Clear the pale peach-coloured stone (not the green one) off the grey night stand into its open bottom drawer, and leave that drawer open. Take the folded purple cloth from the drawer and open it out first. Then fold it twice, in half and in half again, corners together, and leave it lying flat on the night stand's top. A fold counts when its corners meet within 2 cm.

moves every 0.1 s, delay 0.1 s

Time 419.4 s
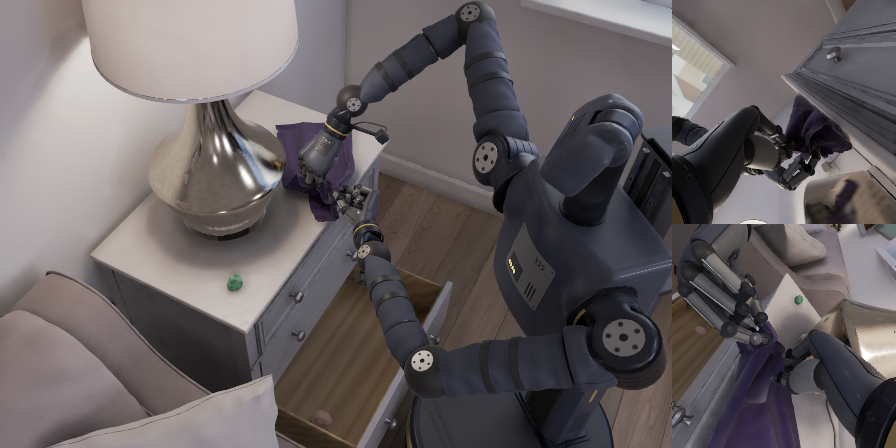C549 R491802541481597512445500416000t515539625i524549625m506548626r490543556l478542551e577716577 L504798528428495569433482428000t513460625i524452625m506450627r490457556l478458551e545781402

hold
hold
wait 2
L504504499
L508508499
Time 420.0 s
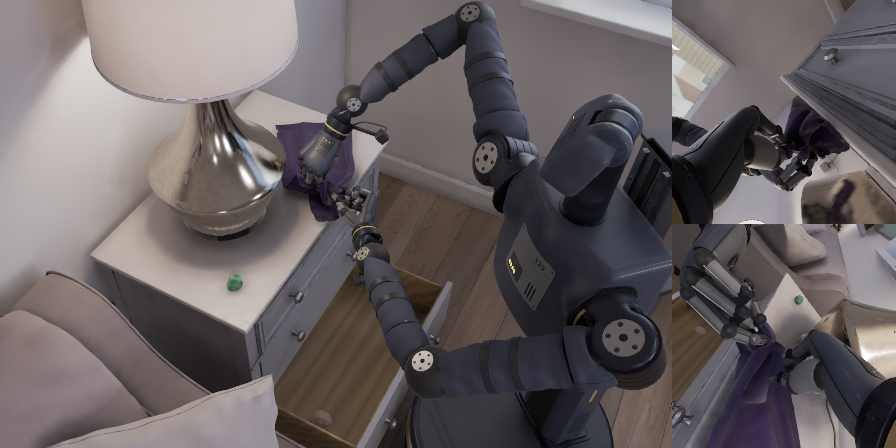C549 R491802541481597512445500416000t515539625i524549625m506548626r490543556l478542551e577716577 L504799528428495569433482428000t513460625i524452625m506450627r490457556l478458551e545782403

L510509499
L510509499
L510510499
L510510499
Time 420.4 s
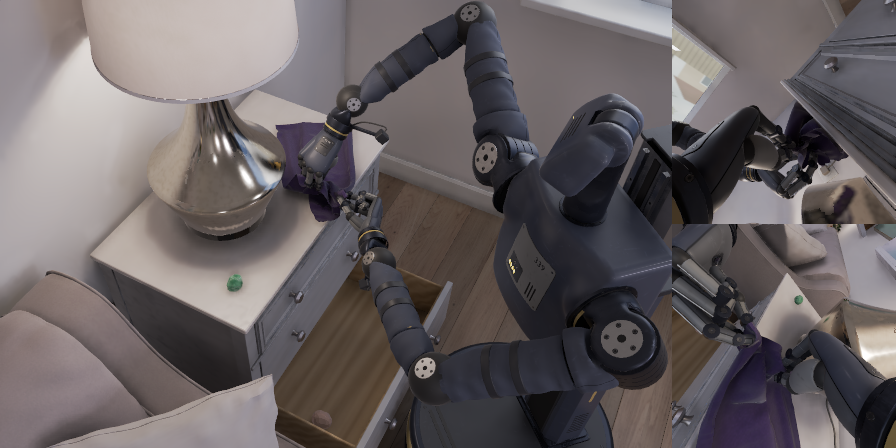C549 R491802541481597512445500416000t515539625i524549625m506548626r490543556l478542551e577716577 L508803528428495569433482428000t513460625i524452625m506450627r490457556l478458551e547786402

L509509500
L507507500
L505504500
hold
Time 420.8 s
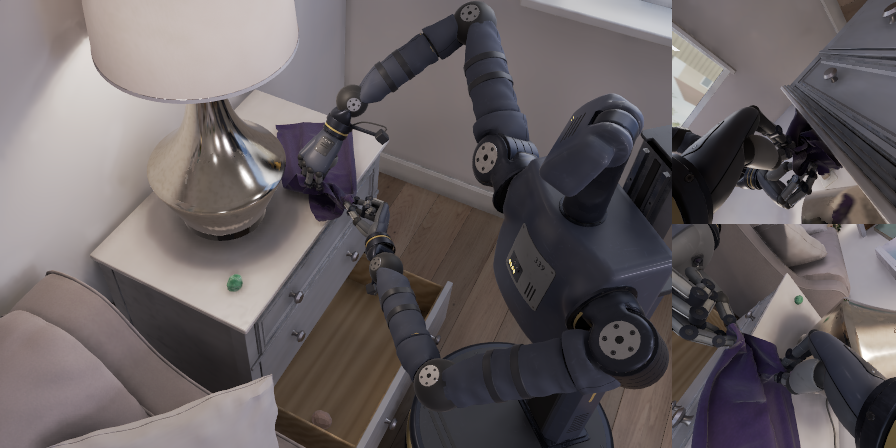C549 R491802541481597512445500416000t515539625i524549625m506548626r490543556l478542551e577716577 L512807527428494569433482428000t513460625i524452625m506450627r490457556l478458551e550791401

hold
hold
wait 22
R501502497499497500500
R502504495499494499500
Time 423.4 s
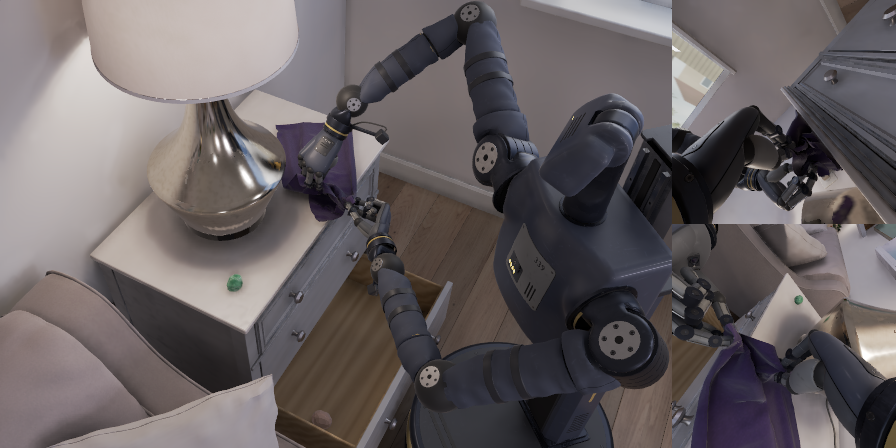C549 R491802541481597512445500416000t515539625i524549625m506548626r490543556l478542551e577716577 L512807527428495569433482428000t513460625i524452625m506450627r490457556l478458551e550791401

R502506494499493499500
R502506494499492499500
R502505494499492499500
R502505494499492500500
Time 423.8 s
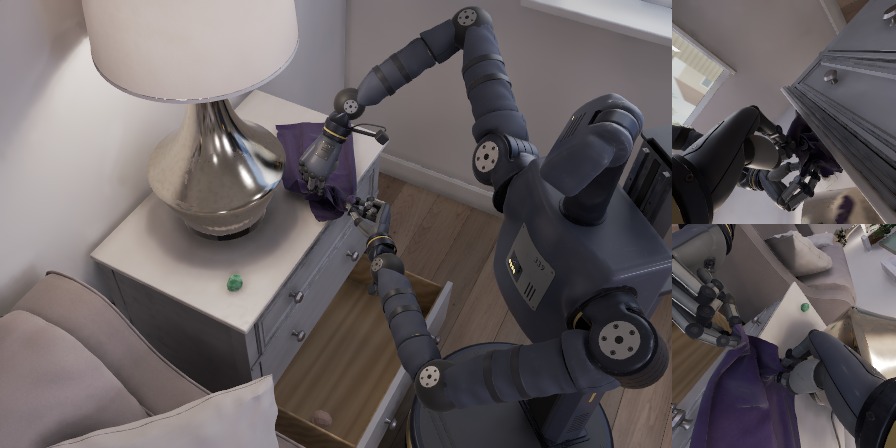C549 R492805538481598509454499411000t515539625i524549625m506548626r490543556l478542551e576721578 L512807527428495569433482428000t513460625i524452625m506450627r490457556l478458551e550791401

R503506493499492499500
R502505494499492499500
R502505494499492499500
R502506494499493499500
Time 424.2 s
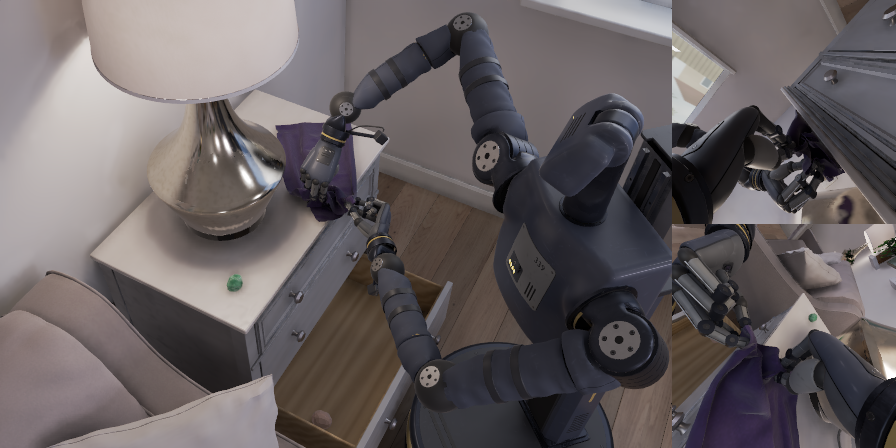C549 R493807535481598505466498406000t515539625i524548625m506548626r490543556l478542551e574725579 L512807527428495569433482428000t513460625i524452625m506450627r490457556l478458551e550791401

R502508494499494500500
R502510495499495500500
R501511497500497499500
R501510498
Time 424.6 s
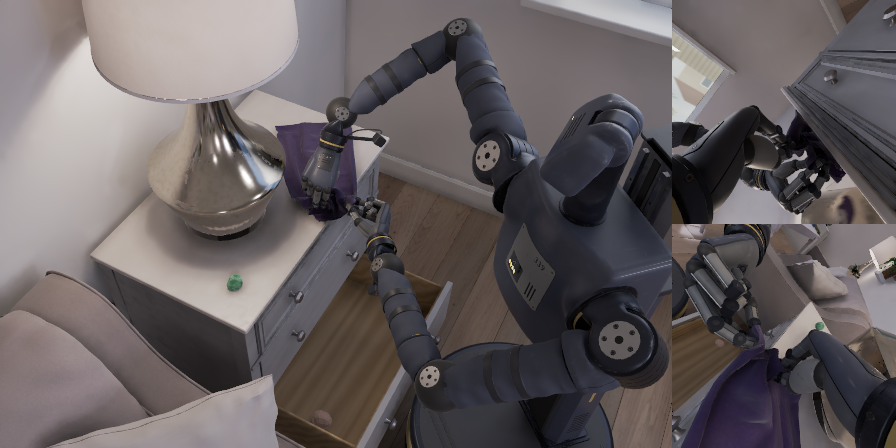C549 R494811533481598502475497403000t515539625i524548625m506548626r490543556l478542551e572729580 L512807527428495569433482428000t513460625i524452625m506450627r490457556l478458551e550791401

R501505499
hold
R500500500
hold
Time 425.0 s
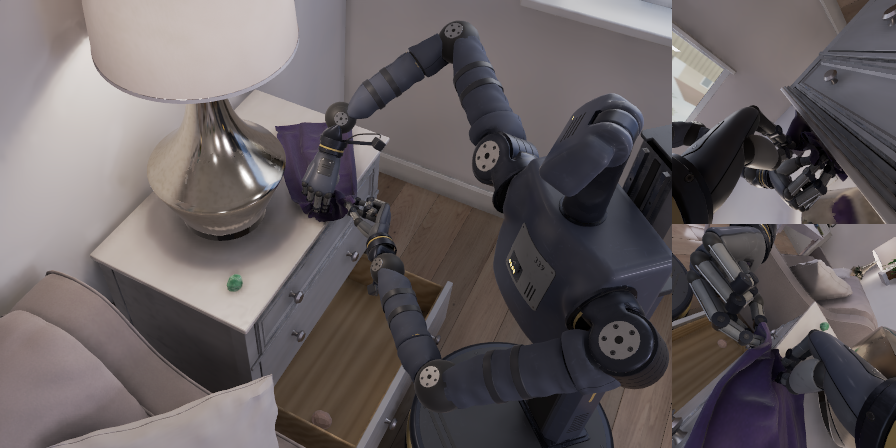C549 R494813532482598502476497403000t515539625i524548625m506548626r490543556l478542551e571730580 L512807527428495569433482428000t513460625i524452625m506450627r490457556l478458551e550791401

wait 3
R500501500
hold
hold
R501500499
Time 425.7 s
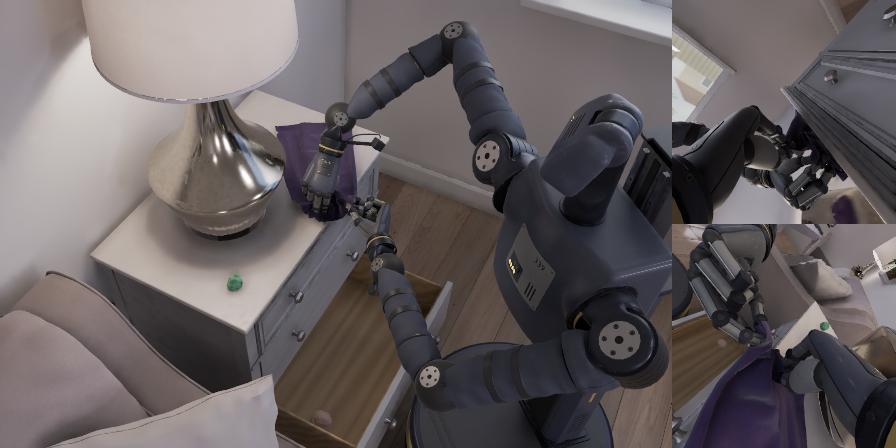C549 R494814532482598502476497403000t515539625i524548625m506548626r490543556l478542551e571730580 L512807527428495569433482428000t513460625i524452625m506450627r490457556l478458551e550791401

hold
R500500500
hold
R500501500
R500502500
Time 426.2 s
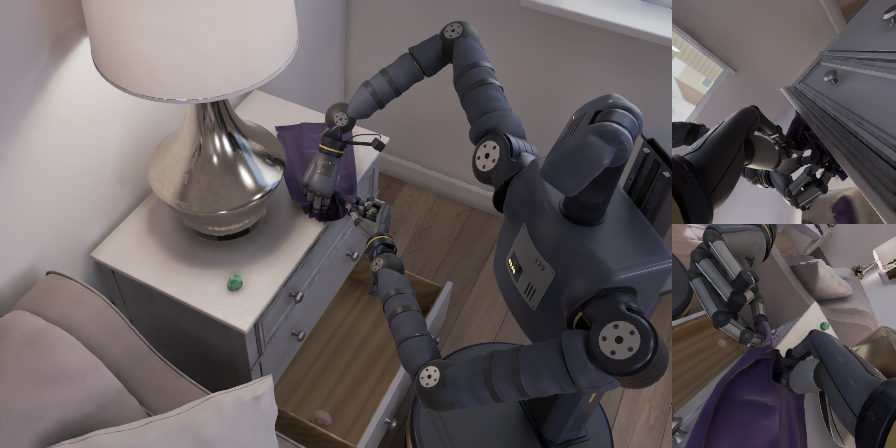C549 R494814532482598502476497403000t515539625i524548625m506548626r490543556l478542551e571730580 L512807527428495569433482428000t513460625i524452625m506450627r490457556l478458551e550791401

hold
R500501499
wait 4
R500502500
hold
hold
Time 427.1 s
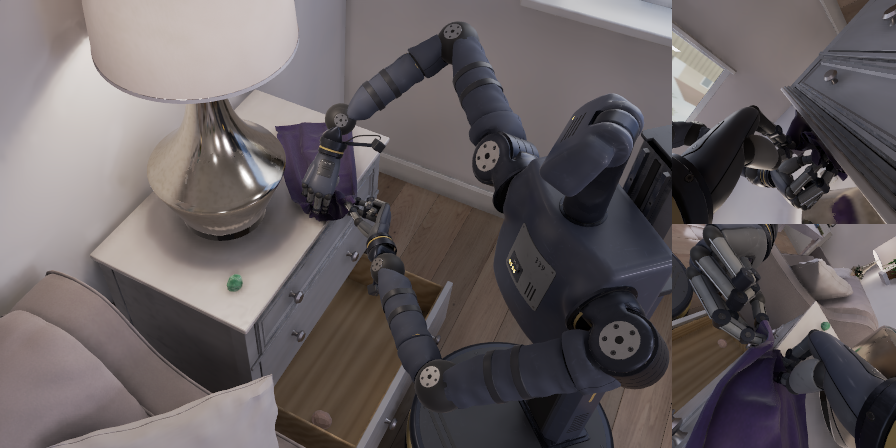C549 R494814532482598502476497403000t515539625i524548625m506548626r490543556l478542551e570730580 L512807527428495569433482428000t513460625i524452625m506450627r490457556l478458551e550791401

R498502499
R494502498
R491502497
R490502497
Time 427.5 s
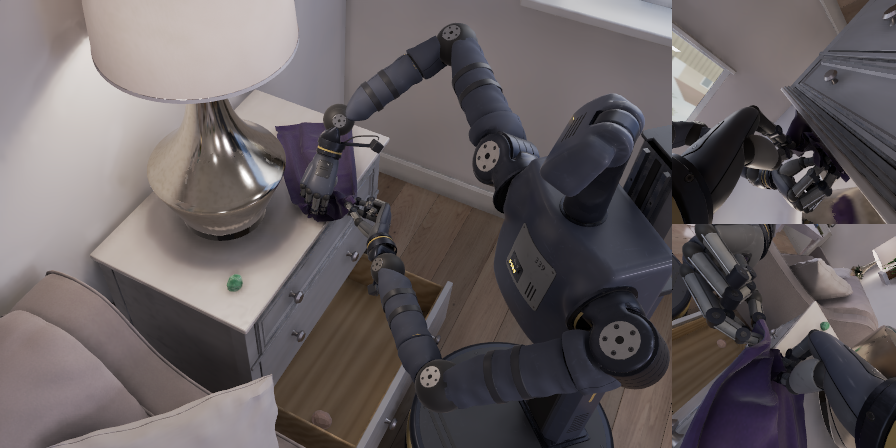C549 R493814532482598502476497403000t515539625i524548625m506548626r490543556l478542551e570731580 L513807527428495569433482428000t513460625i524452625m506450627r490457556l478458551e550791401

R490502496
R491502496
R491502497
R491502498
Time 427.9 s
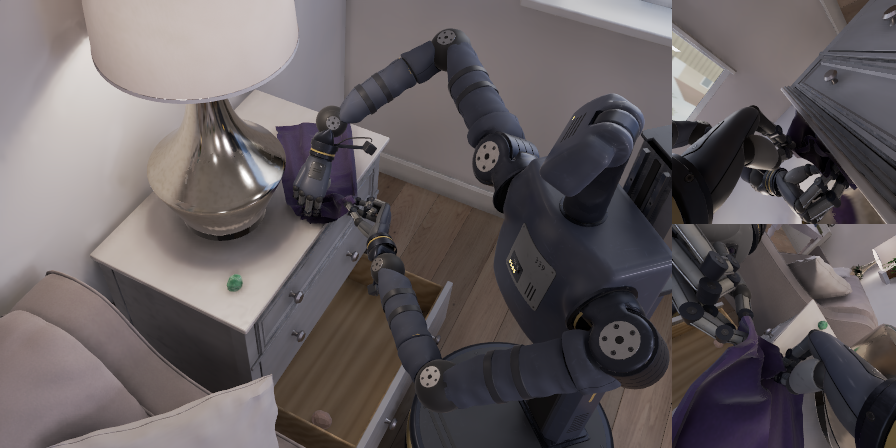C549 R489814530482598502476497403000t515539625i524548625m506548626r490543556l478542551e567735580 L513807527428495569433482428000t513460625i524452625m506450627r490457556l478458551e550791401

R493503498
hold
hold
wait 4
R502496502
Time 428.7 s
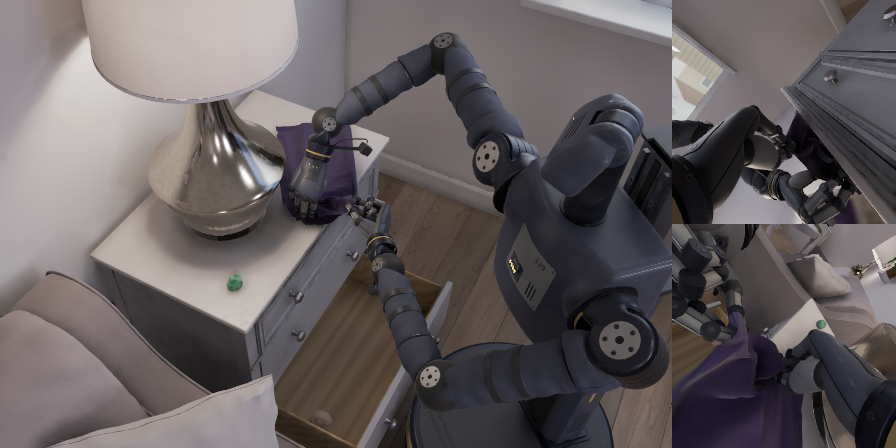C549 R486815529482598502476497403000t515539625i524548625m506548626r490543556l478542551e565737580 L513807527428495569433482428000t513460625i524452625m506450627r490457556l478458551e550791401

R504490503
R505486505
R508485508
R509488513500502500500
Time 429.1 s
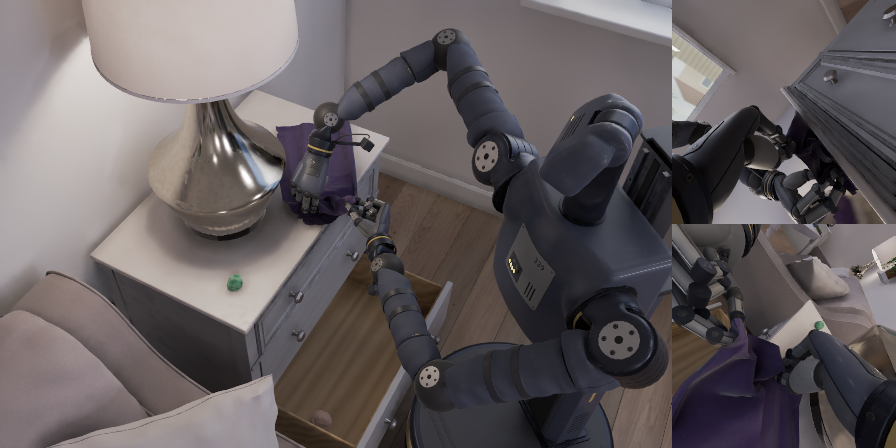C549 R488811531482598502476497403000t515539625i524548625m506548626r490543556l478542551e567734580 L512807527428495569433482428000t513460625i524452625m506450627r490457556l478458551e550791401

R510492516500503500500
R509494516500503500500
R508495513
R505497507
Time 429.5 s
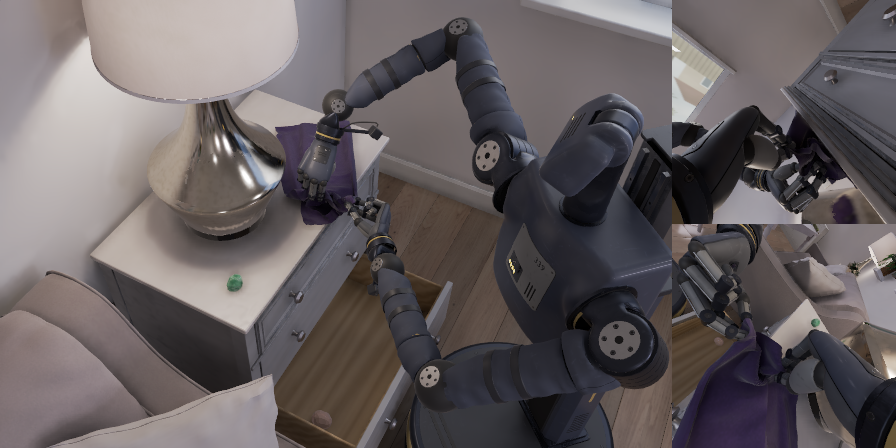C549 R492807537482598503472497404000t515539625i524548625m506548626r490543556l478542551e573727580 L512807527428495569433482428000t513460625i524452625m506450627r490457556l478458551e550791401

hold
hold
R500500500
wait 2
R501501500499501500500
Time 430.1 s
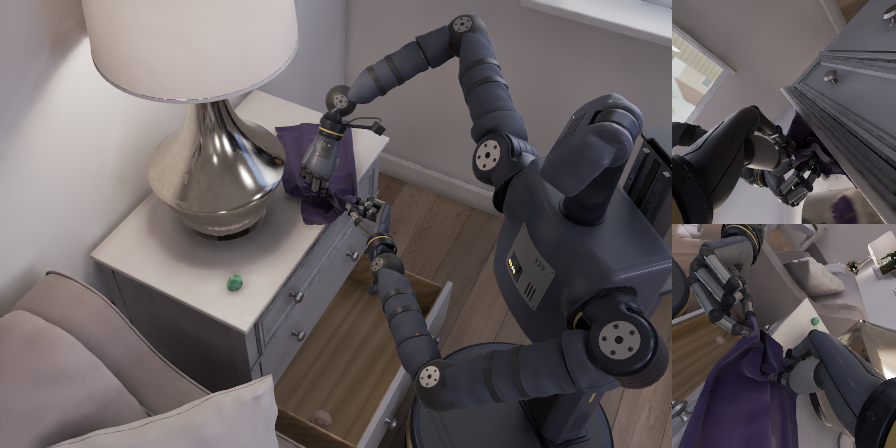C549 R493806539482598503472497404000t515539625i524548625m506548626r490543556l478542551e575726580 L512807527428495569433482428000t513460625i524452625m506450627r490457556l478458551e550791401

R501502500497501499500 L501501499
R502503500495500499500 L502502500
R503505499492500499500 L503502500
R504507499490501498500 L505503500
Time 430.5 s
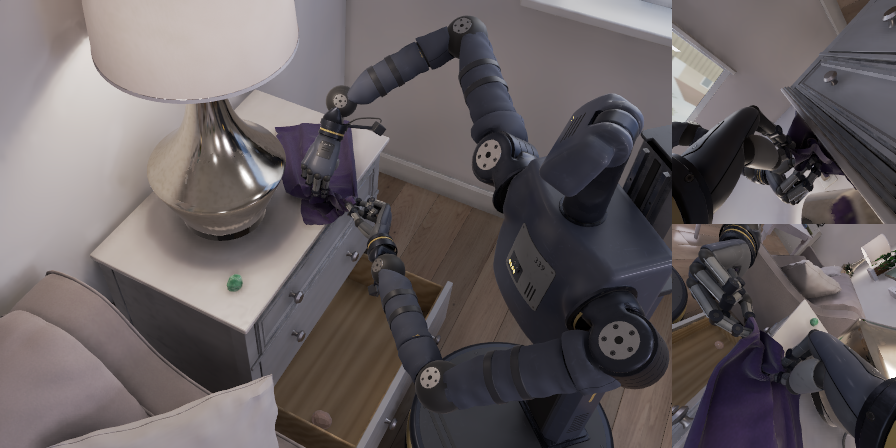C549 R494807539483599497471492405000t515539625i524548625m506548626r490543556l478542551e575727580 L513808527428495569433482428000t513460625i524452625m506450627r490457556l478458551e551792401

R504508499489501498500 L505503500
R504508500490501498500 L504503500
R504506500492501498500 L504502500
R502504500494500499500 L503502499
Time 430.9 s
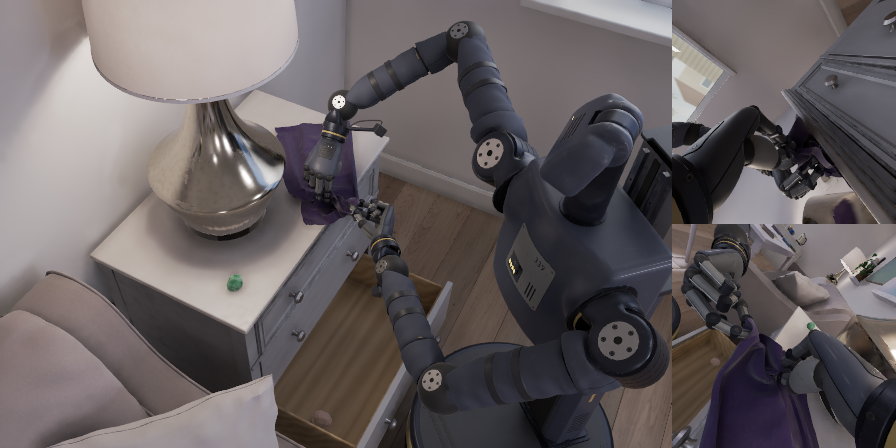C549 R496811538486597482469478407000t515539625i524548625m506548626r490543556l478542551e575730581 L515809527428495569433482428000t513460625i524452625m506450627r490457556l478458551e552793401

R501503499496500499500 L502501499
hold
R501500500
hold
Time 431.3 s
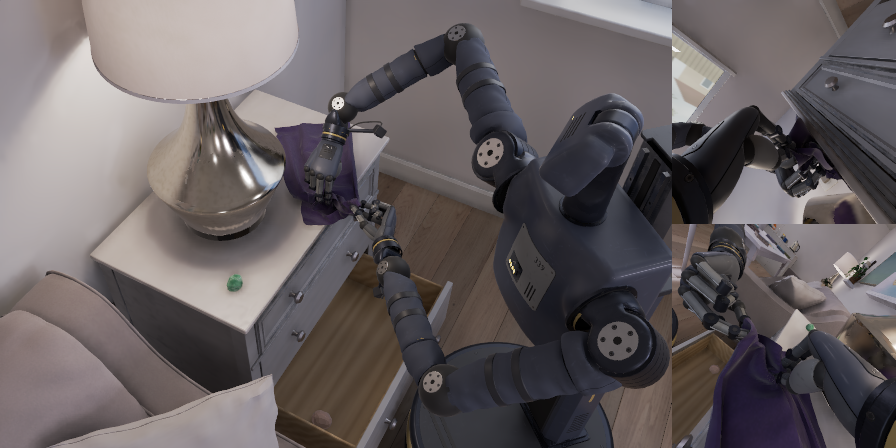C549 R496812538487596477469474409000t515539625i524548625m506548626r490543556l478542551e574732581 L516810527428495569433482428000t513460625i524452625m506450627r490457556l478458551e553794400

hold
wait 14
R500502498499500501500
R500503497498500501500
R501504496498499501500
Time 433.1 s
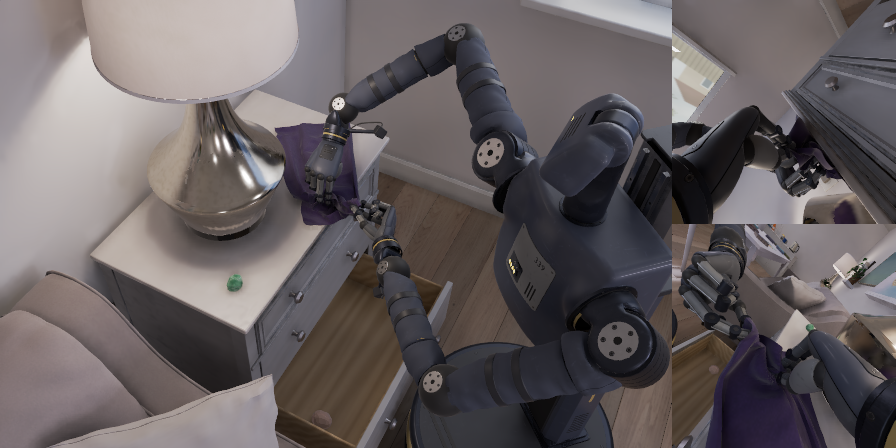C549 R496812537486596476469473409000t515539625i524548625m506548626r490543556l478542551e574732581 L516810527428495569433482428000t513460625i524452625m506450627r490457556l478458551e553794400

R501504496498499501500
R500503498
R500502499
R500501500
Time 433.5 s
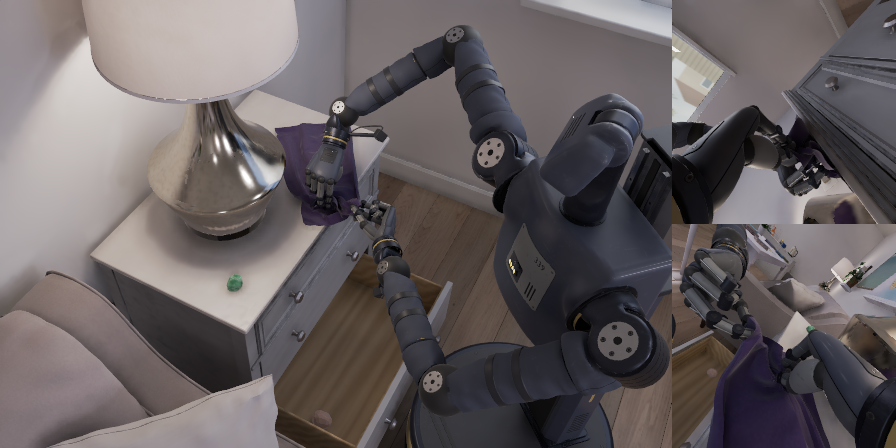C549 R497814536486596474470471409000t515539625i524548625m506548626r490543556l478542551e573733581 L516810527428495569433482428000t513460625i524452625m506450627r490457556l478458551e553794400

R500501500
hold
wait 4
R500501500500501500500
R500502500
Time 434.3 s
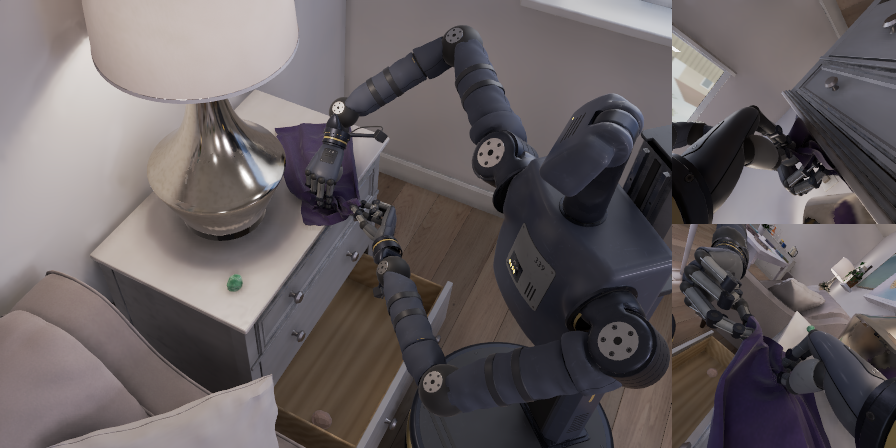C549 R497814536486596474470471409000t515539625i524548625m506548626r490543556l478542551e573733581 L516810527428495569433482428000t513460625i524452625m506450627r490457556l478458551e553794400

hold
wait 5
R498502498
R496502495
R495502493
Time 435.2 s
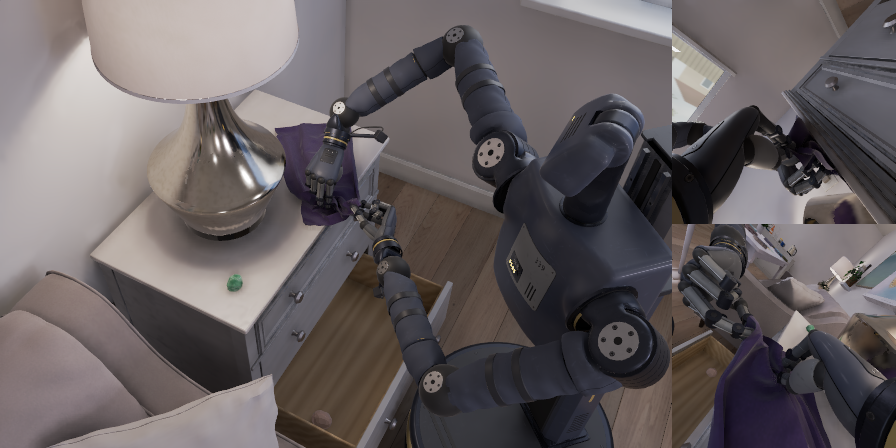C549 R496814536485596474469471409000t515539625i524548625m506548626r490543556l478542551e573733581 L516810527428495569433482428000t513460625i524452625m506450627r490457556l478458551e553794400

R494502493
R494502493
R495502493
R496503495
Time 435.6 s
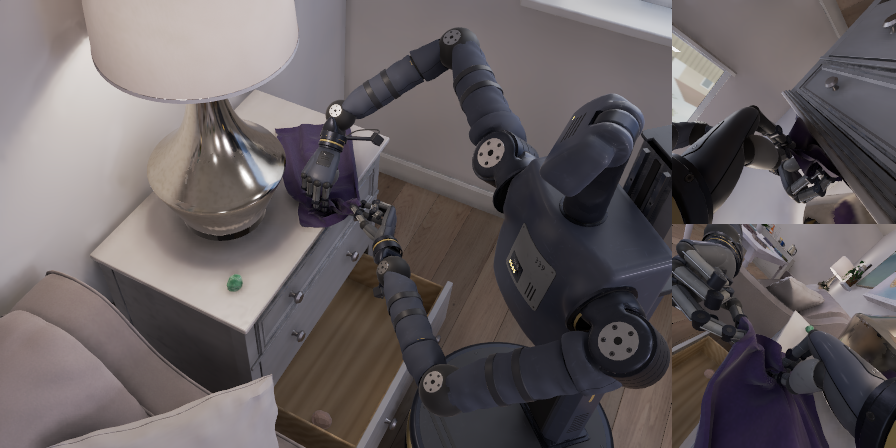C549 R494814533485596474469471409000t515539625i524548625m506548626r490543556l478542551e571735581 L516810527428495569433482428000t513460625i524452625m506450627r490457556l478458551e553794401

hold
hold
hold
hold
R500501499 L495501500
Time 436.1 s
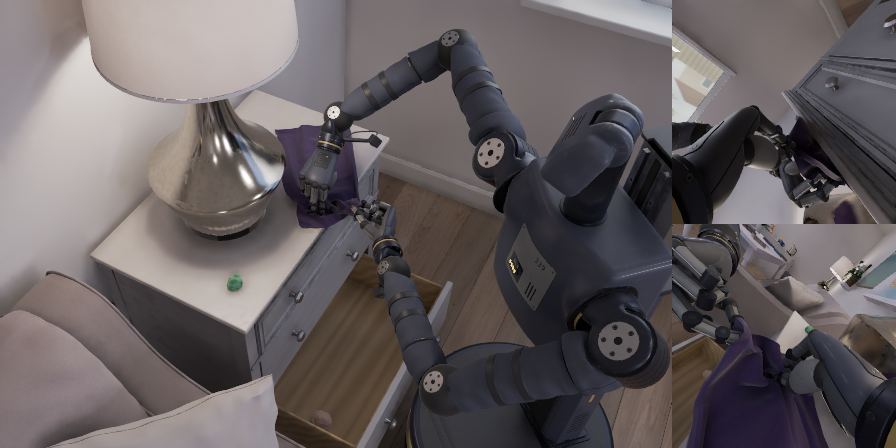C549 R493814532485596474469471409000t515539625i524548625m506548626r490543556l478542551e571736581 L516810527428495569433482428000t513460625i524452625m506450627r490457556l478458551e553794400

R501499500 L490501499
R502498502 L489501499
R502498502 L490501499
R502499502 L491500499
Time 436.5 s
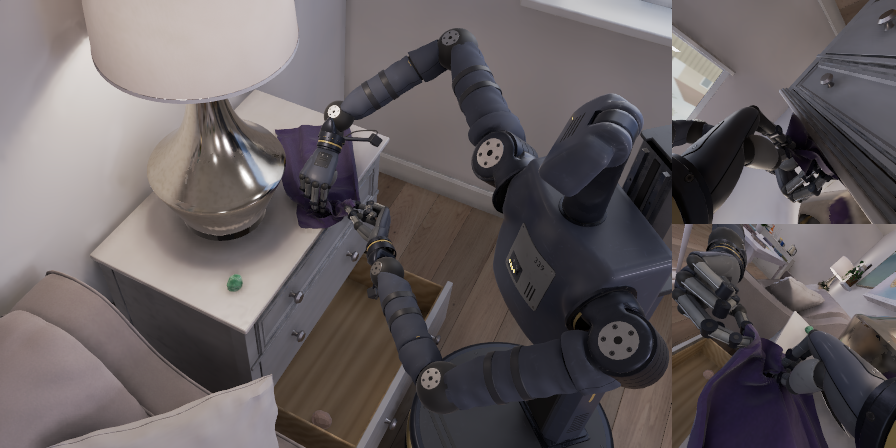C549 R493814533486596474469471409000t515539625i524548625m506548626r490543556l478542551e571735581 L512810527428495569433482428000t513460625i524452625m506450627r490457556l478458551e551793401

R502501502 L492500499
R501501501500499500500
L499500499
hold
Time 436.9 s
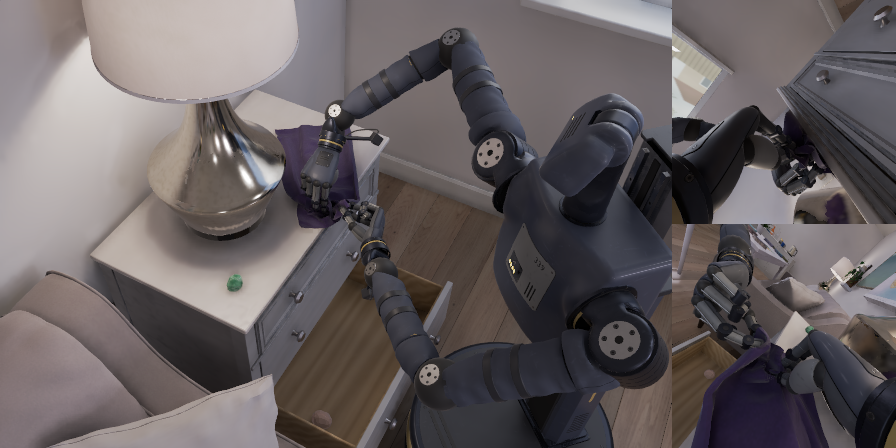C549 R494814533486596474470471409000t515539625i524548625m506548626r490543556l478542551e571735581 L509810527428495569433482428000t513460625i524452625m506450627r490457556l478458551e550791402

hold
L500500500
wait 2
R502499501
R504499502
R503501501
R501502500
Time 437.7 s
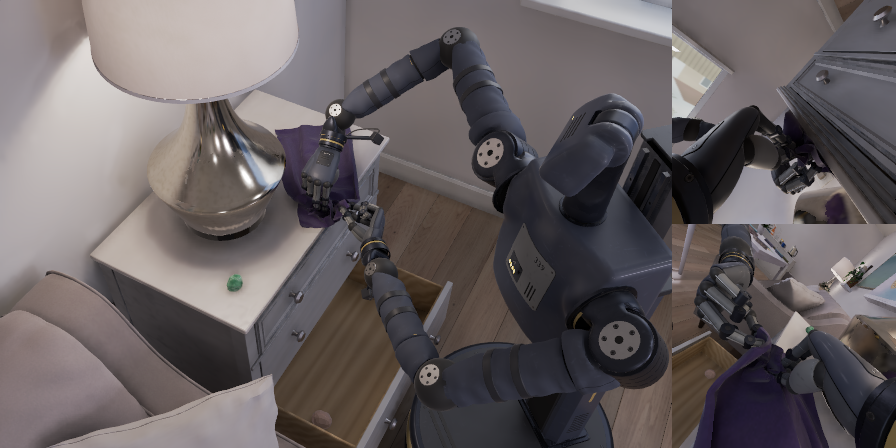C549 R495814534486596474470471409000t515539625i524548625m506548626r490543556l478542551e572734581 L509810527428495569433482428000t513460625i524452625m506450627r490457556l478458551e550791402

R500502500
hold
hold
hold
R500502500
hold
R500503500
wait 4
R498503498
